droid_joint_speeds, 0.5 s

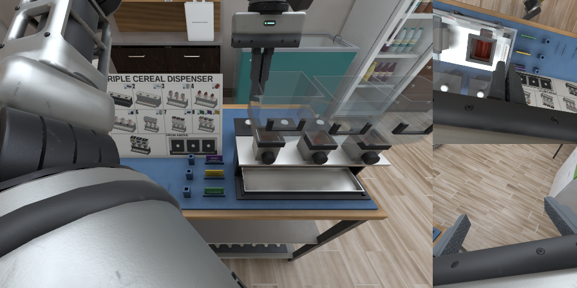R joints 124 76 -82 131 -114 102 -136, 414 -356 462, 77 -36 -53, -18 -92 36, 110. L joints 129 53 -110 103 127 -96 94, 380 221 348, -15 -16 -98, -71 70 0, 3. Torso joints 487. Base. Head 45 46. Camera 97 57 511, 49 49 -72, 71 -71 0

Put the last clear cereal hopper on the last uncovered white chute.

[0.00, 0.00, 0.00, 0.00, 0.00, 0.00, 0.00, 0.00, -0.04, 0.02, -0.01, 0.03, -0.04, 0.04, 0.00, 1.00, 0.000, 0.000, 0.000, 0.000, 0.00, 0.00]
